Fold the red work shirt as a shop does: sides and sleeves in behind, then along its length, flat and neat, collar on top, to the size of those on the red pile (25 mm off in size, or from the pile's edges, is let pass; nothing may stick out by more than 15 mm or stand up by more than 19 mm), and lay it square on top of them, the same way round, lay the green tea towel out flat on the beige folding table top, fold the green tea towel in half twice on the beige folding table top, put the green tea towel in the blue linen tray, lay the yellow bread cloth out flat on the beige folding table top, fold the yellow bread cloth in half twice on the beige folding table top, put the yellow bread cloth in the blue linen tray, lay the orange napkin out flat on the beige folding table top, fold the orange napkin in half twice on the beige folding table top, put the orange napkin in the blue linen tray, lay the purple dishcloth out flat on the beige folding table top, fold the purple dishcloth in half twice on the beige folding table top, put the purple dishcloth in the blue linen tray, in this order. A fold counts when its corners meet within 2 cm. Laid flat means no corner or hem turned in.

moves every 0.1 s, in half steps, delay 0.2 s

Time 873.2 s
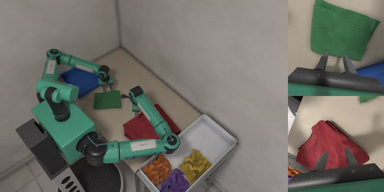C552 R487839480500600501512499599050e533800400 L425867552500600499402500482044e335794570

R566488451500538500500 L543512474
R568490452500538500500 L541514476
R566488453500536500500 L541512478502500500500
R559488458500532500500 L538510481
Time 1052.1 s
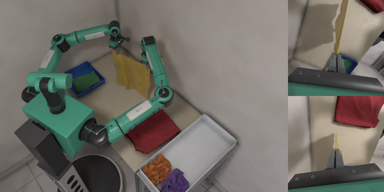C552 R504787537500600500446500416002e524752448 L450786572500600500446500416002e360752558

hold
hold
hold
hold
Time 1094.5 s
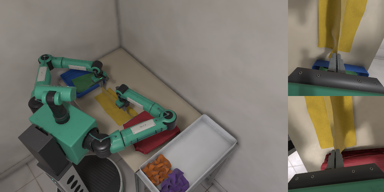C552 R461857497500600500577500564002e532795438 L412857554500600501424501435002e319800563

R473538477 L474538475
R474544475 L473546477
R477544477 L475544479
R479542481 L481542478
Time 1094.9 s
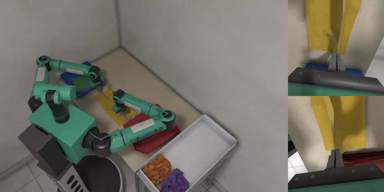C552 R455865492500600499577500564002e531799440 L407866548500600500424500435002e315803561

R481546480 L481544478
R484542484 L484542484
R486536486 L486536488e494512499
R490526489 L490526489
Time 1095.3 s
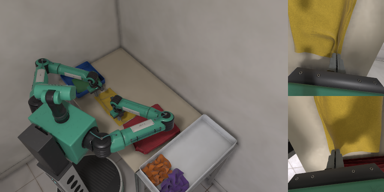C552 R451876488500600499577500564002e529807442 L402877544500600501424500435002e311809560

R495516493 L495514493
hold
L498510500
L498510500
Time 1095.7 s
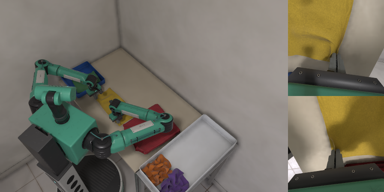C552 R449881486500600500577500564002e529810442 L400880542500600501424501435002e310810560

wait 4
R502500500
hold
hold
hold
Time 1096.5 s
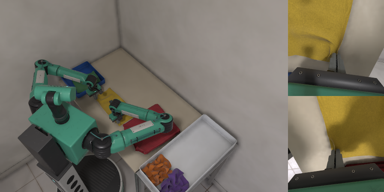C552 R449881486500600500577500564002e529810442 L400880542500600500424501435002e310810560

L498506500
L498502500
L496498499
L494492497
L493486495
L494484497
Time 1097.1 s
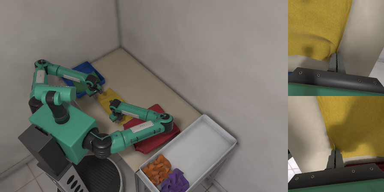C552 R449881486500600499577500564002e529810442 L400880542500600501424501435002e309810560

L495484497
hold
L500494498
hold
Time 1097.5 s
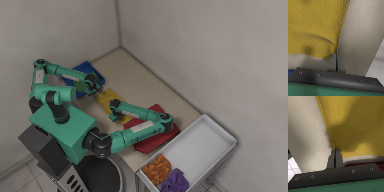C552 R449881486500600500577500564002e529810442 L398878542500600500424500435002e308809560

hold
hold
L500502498
L502504500
L502508502
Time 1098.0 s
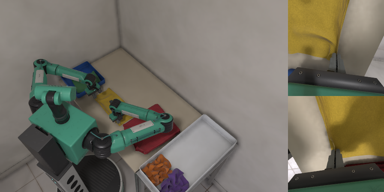C552 R449881486500600500577500564002e529810442 L398877542500600500424500435002e308808560

L505508503
L503508504
L502506502
hold
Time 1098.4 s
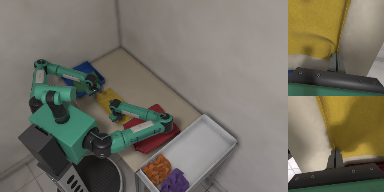C552 R449881486500600499577500564002e529810442 L399879543500600500424500435002e309809560

hold
hold
R497498496500500500515 L500498498500500500514
R497498496500500500510 L497498496500500500510
R497498496
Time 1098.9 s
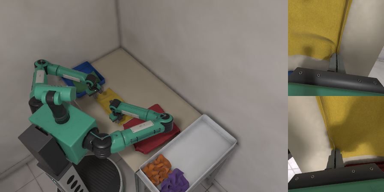C552 R449881486500600500577500564002e529810442 L399880543500600500424500435002e309810560

hold
hold
hold
hold
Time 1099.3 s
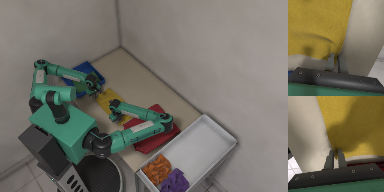C552 R449881486500600499577500564012e529810442 L399880543500600500424500435012e309810560

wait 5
R497498494 L497498496
R493498491 L495498495
R486498488 L488498489
R482496484500500500504 L486498486500500500504
R482490484 L484492486
R486482486 L486486488
